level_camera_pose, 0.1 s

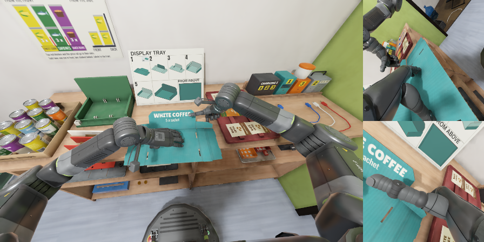R 146 474 407, 1 97 -25, -7 25 97, 26, tips 123 5 34, 21 49 123, 6 44 74, -10 40 66, -21 39 60. L -68 487 285, -3 95 32, -99 1 -12, 96, tips 11 19 120, 22 -119 118, 2 -123 123, -14 -118 118, -31 -112 97. Base. Head -5 44. Camera 496, 0 74 67, 100 0 0
R537618352501597475493525597026t500500500i500500500m500500500r500500500l500500500 L483622321497595532401501488096t500500500i500500500m500500500r500500500l500500500 B500500500 E500500

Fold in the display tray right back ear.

R536616348502596474493527596025t500498499r500500499l501500499 L482625321495595531401499487096t503495502i500502501m502506503
